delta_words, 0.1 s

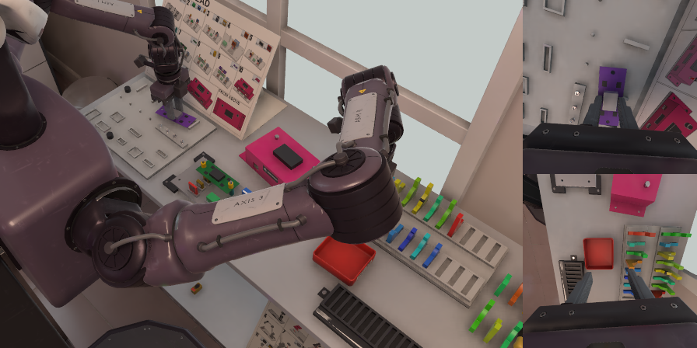R 204 835 629, 0 100 0, 59 0 81, 60. L -244 1003 1049, 0 100 0, 52 0 85, 27. Base. Camera 1038, 0 77 63, 100 0 0

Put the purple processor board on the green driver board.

R right 0 L away 1 tipaway 0 close 27 B500500500
